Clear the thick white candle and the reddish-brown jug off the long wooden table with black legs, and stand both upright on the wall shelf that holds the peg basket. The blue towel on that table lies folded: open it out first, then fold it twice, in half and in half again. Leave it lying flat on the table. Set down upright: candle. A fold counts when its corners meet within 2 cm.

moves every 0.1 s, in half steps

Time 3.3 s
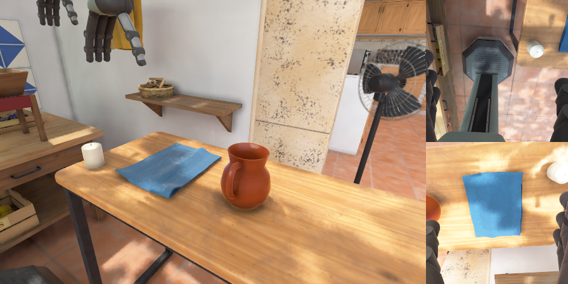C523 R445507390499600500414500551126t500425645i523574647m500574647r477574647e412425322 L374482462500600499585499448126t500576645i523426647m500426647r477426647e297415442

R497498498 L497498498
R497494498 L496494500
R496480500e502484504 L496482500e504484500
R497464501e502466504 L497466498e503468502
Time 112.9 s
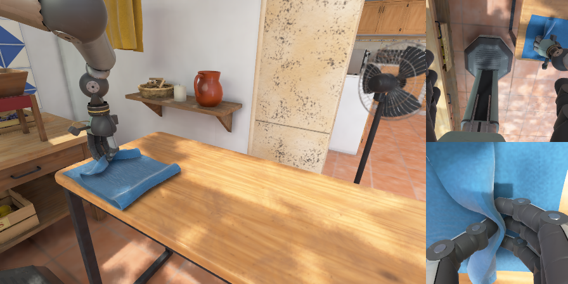C523 R415586418500600500412500548004t500493642i523507644m500515647r477506644e442487356 L374460462500600499585499448126t500576645i523426647m500426647r477426647e297393442

Rt500484503i500516503m500508500r500517503
R498498499t500481503i500516503m500509500r500517503
Rt500483502i500511501r500511501
Rt500492501i500505500r500505500
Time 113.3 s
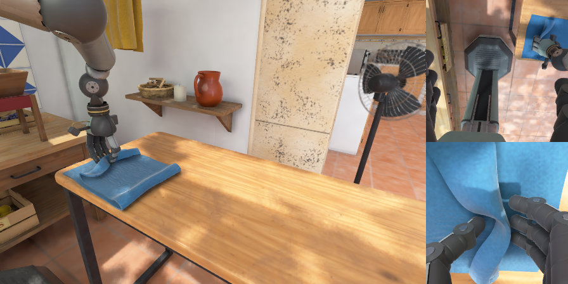C523 R415586417500600500412500548029t500476645i523522647m500523647r477523647e442487356 L374460462500600499585499448126t500576645i523426647m500426647r477426647e297393442

Rm500501500r500501500
R496498500
R486504508
R474510517
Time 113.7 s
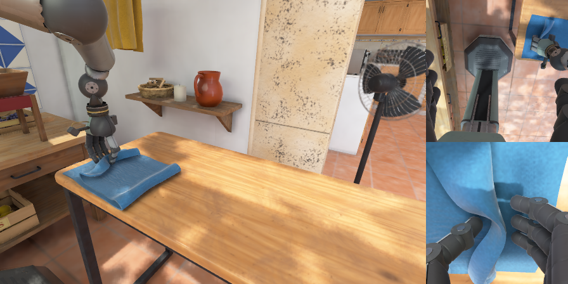C523 R413587419500600500412500548031t500475645i523523647m500523647r477523647e442488357 L374460462500600499585499448126t500576645i523426647m500426647r477426647e297393442

R460508525
R456496528t500499500i500502500m500502500r500502500e494498550
R466466522t500495500i500505500m500505500r500505500e503468543
R480434514t500491500i500508500m500508500r500509500e511440529
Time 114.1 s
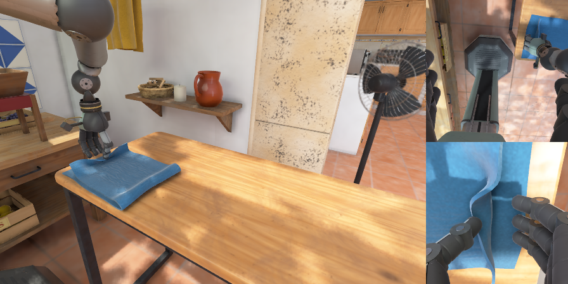C523 R406583424500600500412500548035t500473645i523526647m500526647r477526647e441486366 L374460462500600499585499448126t500576645i523426647m500426647r477426647e297393442

R490416506t500488500i500511500m500511500r500511500e511426520
R495418501t500488500i500512500m500512500r500512500e510420515
R496446500t500489500i500511500m500511500r500511500
hold
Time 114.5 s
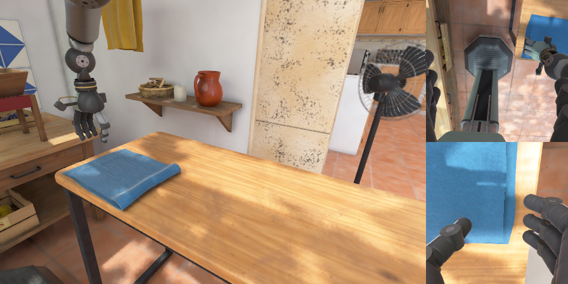C523 R405570424500600500412500548060t500461645i523538647m500538647r477538647e443472369 L374460462500600499585499448126t500576645i523426647m500426647r477426647e297393442

hold
hold
hold
hold
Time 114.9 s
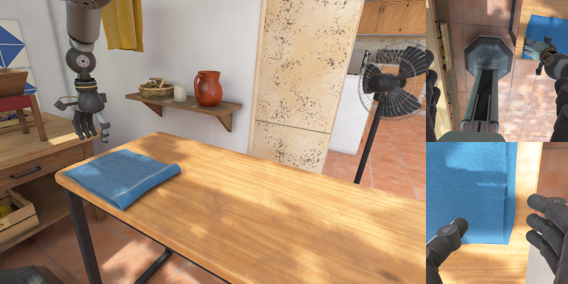C523 R405570424500600500412500548065t500458645i523541647m500541647r477541647e443472369 L374460462500600499585499448126t500576645i523426647m500426647r477426647e298393442

R497498501
hold
hold
hold
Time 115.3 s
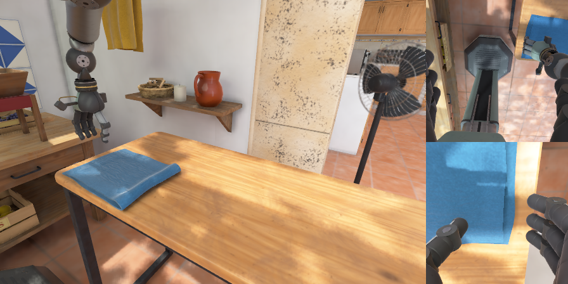C523 R405570424500600500412500548065t500458645i523541647m500541647r477541647e443472369 L374460462500600499585499448126t500576645i523426647m500426647r477426647e297393442

R498498499500458500500t500501500i500499500m500499500r500499500e499478509
R498498499500414500500t500504500i500498500m500498500r500498500
R499496502500398500500t500501500i500499500m500499500r500499500e498478511
R498498499498398499500t500502500i500499500m500499500r500499500
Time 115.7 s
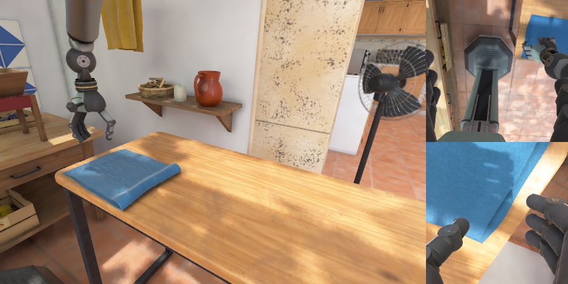C523 R405570425500600500400500490063t500459645i523540647m500540647r477540647e443468371 L374460462500600499585499448126t500576645i523426647m500426647r477426647e297393442

R498498499500398500500t500500499r500499500
R497498498499400502500
R497498501498400499500
R497498501498398499500e500486512
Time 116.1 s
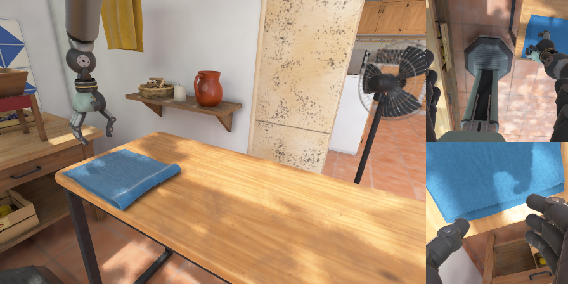C523 R405570424500600500434500425062t500460645i523539647m500540647r477539647e443467371 L374460462500600499585499448126t500576645i523426647m500426647r477426647e298393441

R498498499500398500500
R497498501500398500500
R498498499500398500500
R498498499500398500500
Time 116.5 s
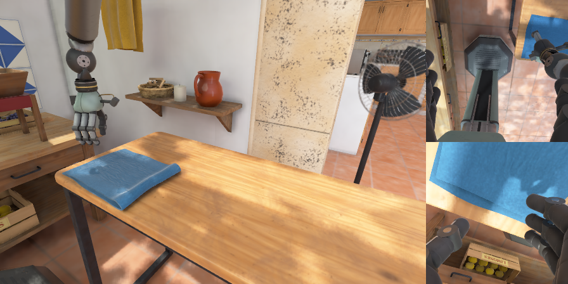C523 R405570425500600500505500400062t500460644i523539647m500540647r477539647e443464372 L374460462500600499585499448126t500576645i523426647m500426647r477426647e298393441

R498498499498398499500
R496498500498400499500
R497498501497398501500
R498498499499404502500
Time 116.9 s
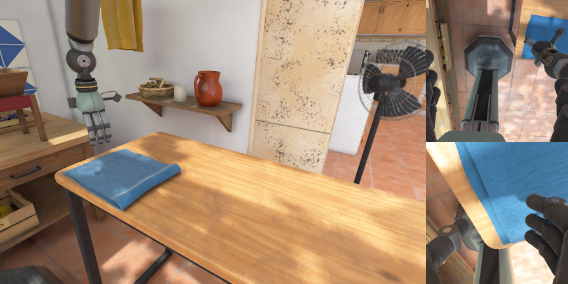C523 R405570425500600499572500430062t500460644i523539647m500540647r477539647e443463373 L374460462500600499585499448126t500576645i523426647m500426647r477426647e298393441

R498498499500438500500
hold
hold
R497498498500500500500
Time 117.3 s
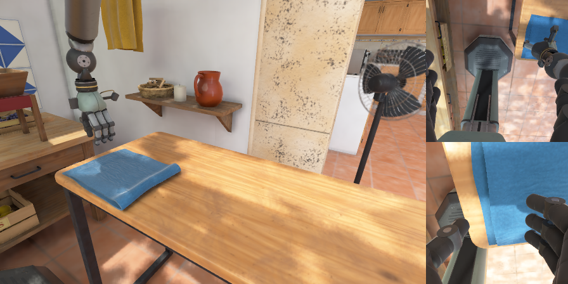C523 R405570425500600500583500444062t500460644i523539647m500540647r477539647e443463373 L374460462500600499585499448126t500576645i523426647m500426647r477426647e298393441

hold
R497502498t500498501i500501500m500501500r500501500
R498524496498500496500t500494501i500505500m500505500r500505500
R497550494495500493500t500493501i500507500m500506500r500507500e489518535
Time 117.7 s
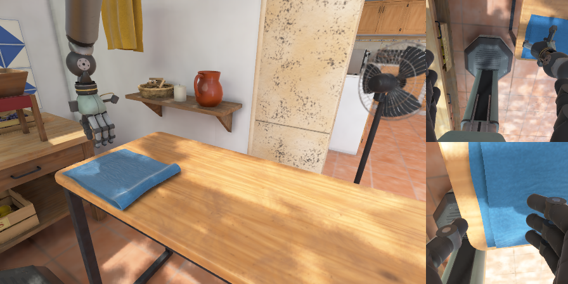C523 R405574424502600498583498444067t500457645i523541647m500542647r477541647e442464374 L374460462500600499585499448126t500576645i523426647m500426647r477426647e298393441

R495562493494500490500t500494500i500506500e488526544
R495560493494500490500m500503500
R496550495497500494500
R498538496498500496500
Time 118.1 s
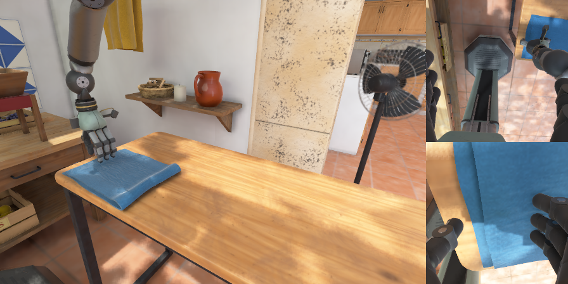C523 R405586423507600495583491444075t500452645i523546647m500545647r477546647e440470382 L374460462500600499585499448126t500576645i523426647m500426647r477426647e297393442

R498528496
R498522496
hold
R497502501
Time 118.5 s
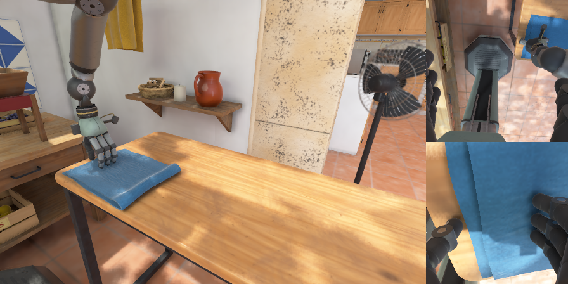C523 R405590422507600494583491444076t500452645i523546647m500545647r477546647e439473383 L374460462500600499585499448126t500576645i523426647m500426647r477426647e297393442

hold
hold
R498504499m500501500
R498508499
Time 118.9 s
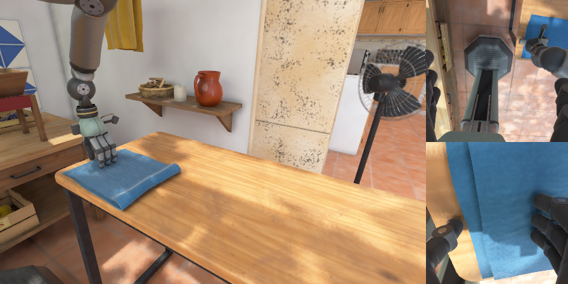C523 R405590422507600495583491444076t500453645i523546647m500546647r477546647e439473383 L374460462500600499585499448126t500576645i523426647m500426647r477426647e297393442

R498508499
Rr500499500
Ri500499500
hold
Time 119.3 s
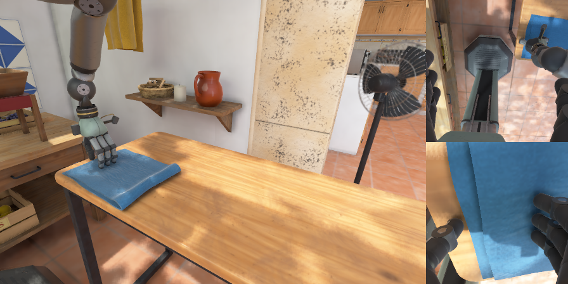C523 R405590422507600495583492444076t500453645i523547647m500546647r477547647e439473383 L374460462500600499585499448126t500576645i523426647m500426647r477426647e298393442

hold
R498506499
R498504499t500501501i500498500m500499500r500498500
Rt500505500i500495500m500495500r500495500
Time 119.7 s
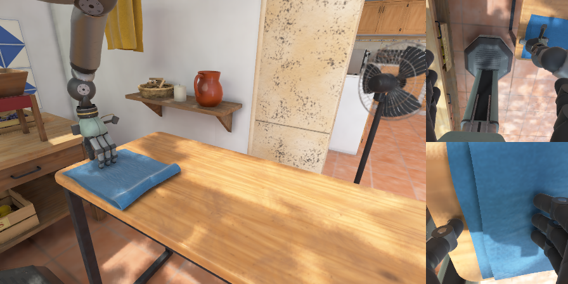C523 R405590422507600495583492444076t500453645i523546647m500546647r477547647e439473383 L374460462500600499585499448126t500576645i523426647m500426647r477426647e298393442

Rt500509500i500491500m500492500r500492500
Rt500512500i500488500m500488500r500489500
Rt500512500i500488500m500488500r500488500
Rt500512500i500488500m500488500r500488500
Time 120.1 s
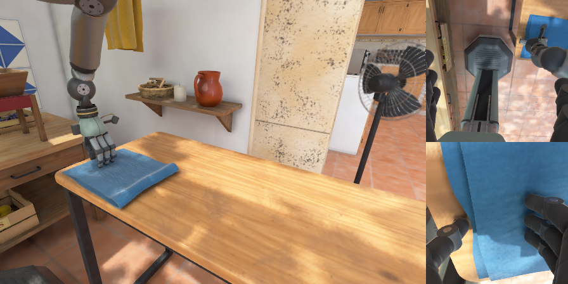C523 R404590423507600495583491444061t500459645i523538647m500538647r477539647e439473383 L374460462500600499585499448126t500576645i523426647m500426647r477426647e298393442

R499504497t500501500i500499500m500499500r500499500
Rt500510499i500495499m500495499r500495499
Rt500519496i500491498m500490498r500491498
Rt500525494i500487498m500486498r500487498
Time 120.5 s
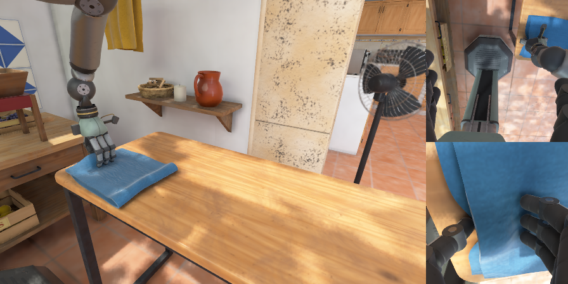C523 R405590422508600494583491444044t500470644i523531646m500531646r477532646e439473384 L374460462500600499585499448126t500576645i523426647m500426647r477426647e298393442

Rt500523494i500487498m500487498r500488498
Rt500516495i500488498m500488498r500488498
Rt500506499i500491499m500492499r500492499
Rt500499502i500495500m500495500r500495500
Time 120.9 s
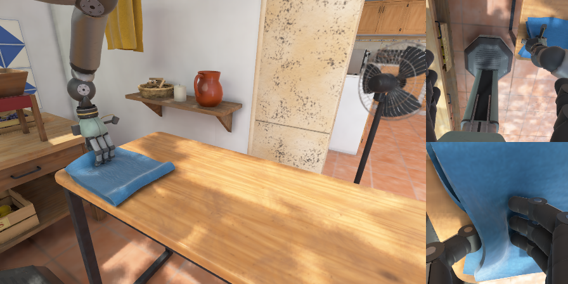C523 R405590422508600494583490444015t500487639i523520644m500520644r477521644e439474384 L374460462500600499585499448126t500576645i523426647m500426647r477426647e298393442

Rt500495504i500498501m500498501r500498501
Rt500494503
Rt500494503i500500501r500500501
Rm500500501
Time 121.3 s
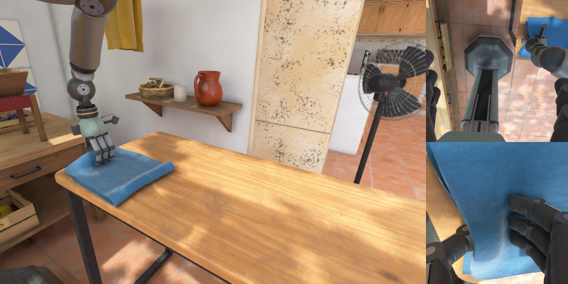C523 R405590422508600494583490444019t500483642i523520645m500520645r477521645e439473384 L374460462500600499585499448126t500576645i523426647m500426647r477426647e298393442

Rt500495502i500500501r500500501
Rt500495502
hold
Rt500498501i500499500m500498500r500498500
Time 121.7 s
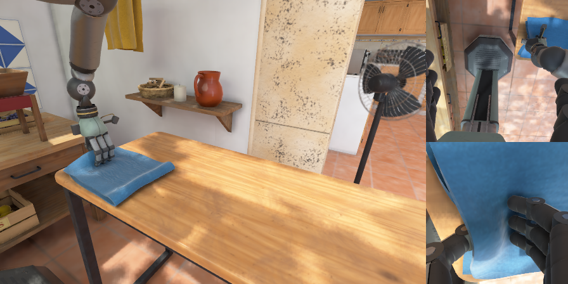C523 R405590422508600494583490444021t500482643i523520646m500520646r477521646e439473384 L374460462500600499585499448126t500576645i523426647m500426647r477426647e298393442

Rt500506498i500495499m500495499r500495499
Rt500513495i500491498m500491498r500491498
Rt500517493i500489497m500489497r500489497
R499496497i500490497m500490497r500490497
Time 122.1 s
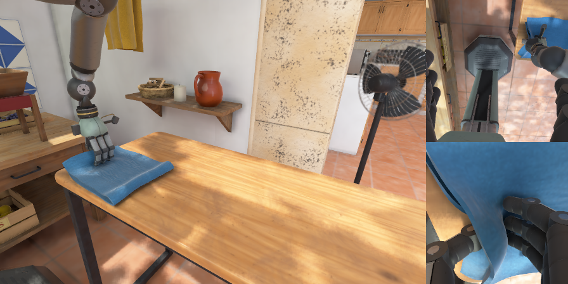C523 R405590422508600494583490444005t500491639i523514644m500514645r477515644e439473384 L374460462500600499585499448126t500576645i523426647m500426647r477426647e298393442

R510472490t500511496i500491498m500491498r500491498
R522450483m500492498
R525438480t500508497i500496499r500494499
R521444480t500509497i500496499m500490497r500494499
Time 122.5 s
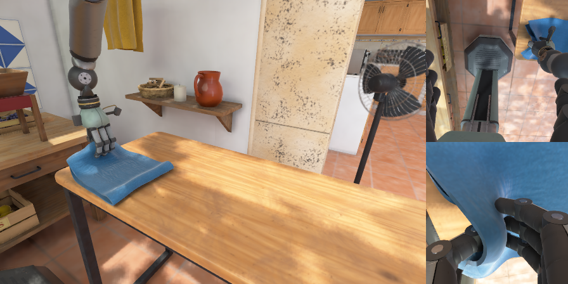C523 R409582420508600495583491444002t500494639i523507643m500513645r477511644e442468377 L374460462500600499585499448126t500576645i523426647m500426647r477426647e297393442

R511468488
R502490497t500509496i500497500r500494498
Rt500510496i500497500m500488497r500493498
hold
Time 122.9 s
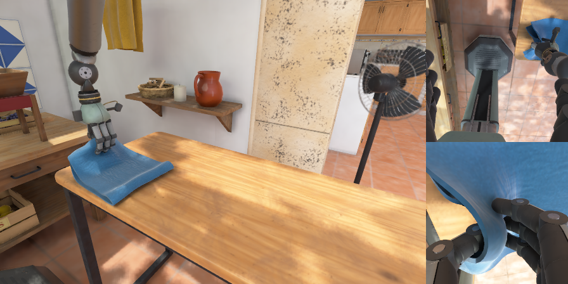C523 R411578418508600495583491445002t500494640i523504643m500513646r477510645e443466374 L374460462500600499585499448126t500576645i523426647m500426647r477426647e297393442

Rm500488496
R497498498t500512494i500498499m500487495r500492497
Ri500497499r500491497
R498498499
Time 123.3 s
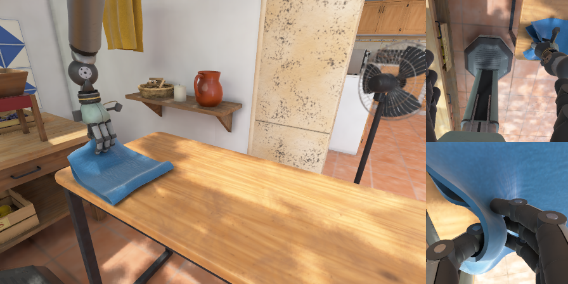C523 R411578418508600495583491444001t500494641i523502642m500513647r477509645e443466374 L374460462500600499585499448126t500576645i523426647m500426647r477426647e297393442

hold
R498498499m500486495
Ri500499500
hold
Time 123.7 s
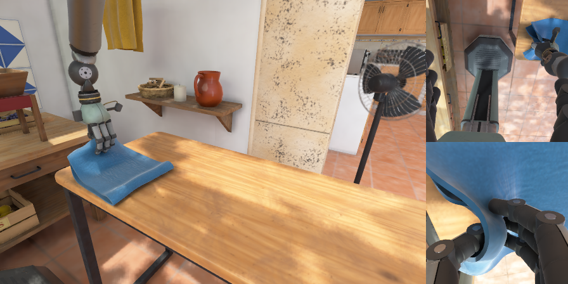C523 R411578418508600494583491445001t500494641i523501642m500513647r477509645e443466374 L374460462500600499585499448126t500576645i523426647m500426647r477426647e297393442

Rt500513494
hold
hold
Rr500491496
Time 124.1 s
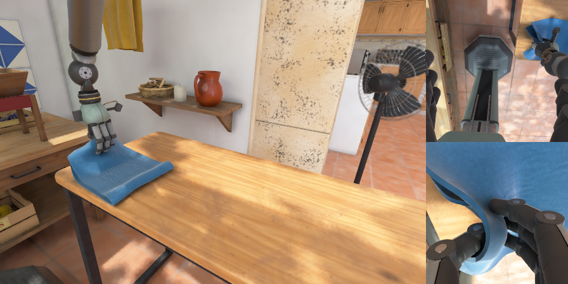C523 R411578418508600495583491445001t500495641i523501642m500513647r477509645e443466373 L374460462500600499585499448126t500576645i523426647m500426647r477426647e297393442

Rt500513493i500498500m500485494r500490496
hold
R511478488502500501500
R533448471504500505500
